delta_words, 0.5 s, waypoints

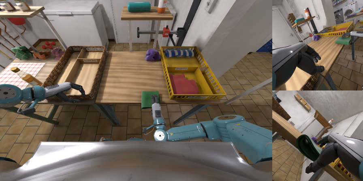R 116 577 261, 0 69 72, 0 -72 69, 90, tips 15 -5 125, 21 99 125, 4 100 126. L -294 421 226, 40 92 -2, -50 20 -84, 25, tips 15 -27 124, 21 -67 126, 4 -67 126. Base. Head 0 57. Camera 582, 0 84 54, 100 0 0

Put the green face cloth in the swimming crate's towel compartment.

R up 2 away 30 tipaway 1 close 6t501505501i500496501m500499500 L right 0 close 1t500499500i500500500m500501500 B500500500
